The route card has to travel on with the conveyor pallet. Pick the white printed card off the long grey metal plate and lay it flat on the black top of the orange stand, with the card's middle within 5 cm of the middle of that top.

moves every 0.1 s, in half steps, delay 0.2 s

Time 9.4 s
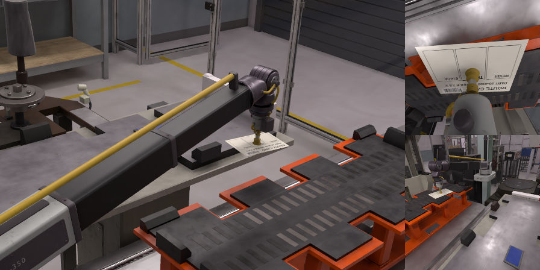C526 R554696621500600500576500565000e538652602

R596512436
R593516437
R592520438
R588530441
R585540443
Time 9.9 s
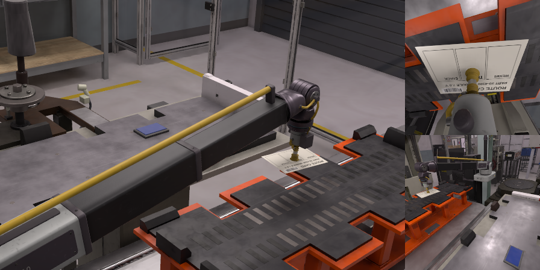C526 R576699606500600500576500565000e556654591

R576556450
R564568459
R539570474
R517560487
R502542497
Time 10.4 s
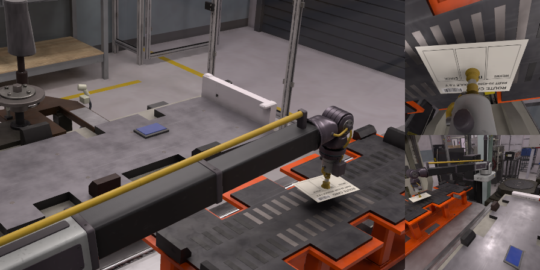C526 R596714593499600500576500565000e576668577

R500526500
R500512500
hold
hold
hold
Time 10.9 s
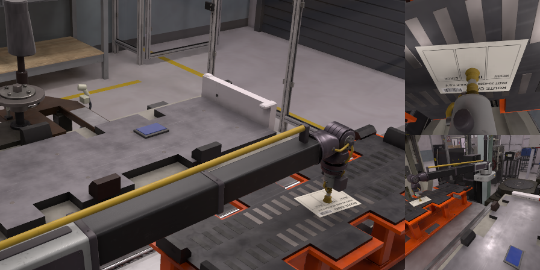C526 R597721592500600500576500565000e577674577

R500500500500500500530
hold
hold
hold
hold
hold
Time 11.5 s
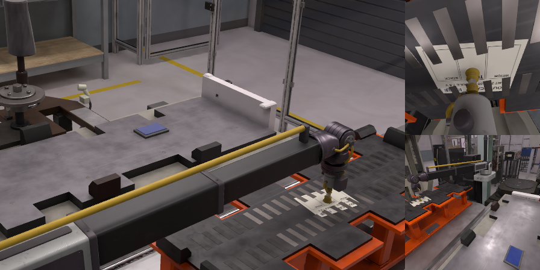C526 R597720592500600500576500565040e577674577

R500500500
R500498500
R500486500
R498466499
R495440497
R491416492
R484404488
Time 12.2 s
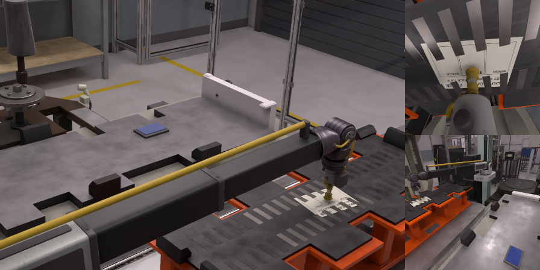C526 R596716592500600500576500565040e577671577

R476402481
R473416479
R477434480
R483458485
R492480493
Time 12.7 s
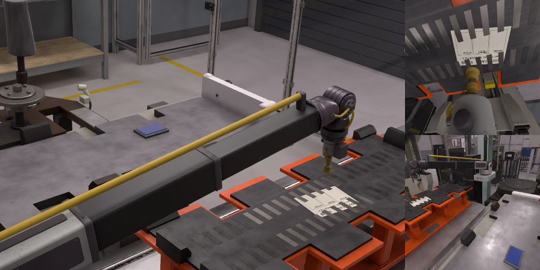C526 R591692587500600500576500565040e571648573

hold
hold
hold
hold
hold
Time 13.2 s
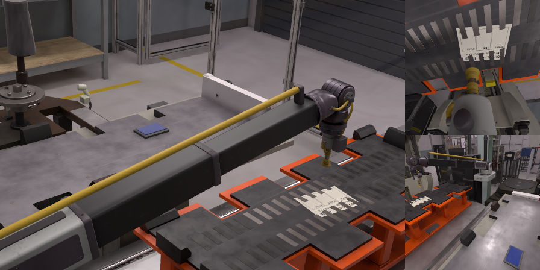C526 R590689587500600500576500565040e570646572

hold
hold
hold
hold
hold
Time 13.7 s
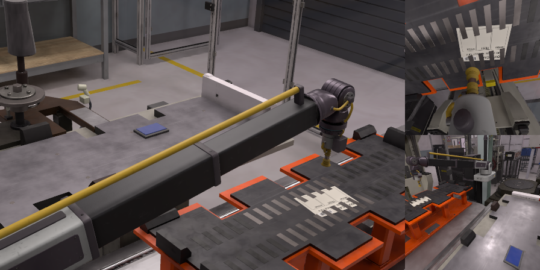C526 R590690587500600500576500565040e570646572

hold
hold
hold
hold
hold
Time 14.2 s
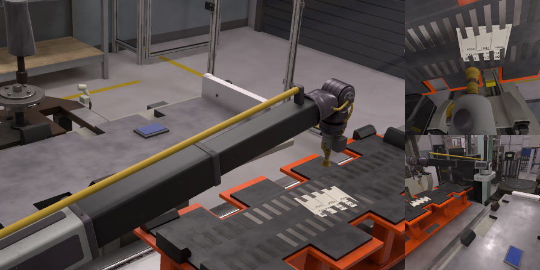C526 R590690587500600500576500565040e570646572

done
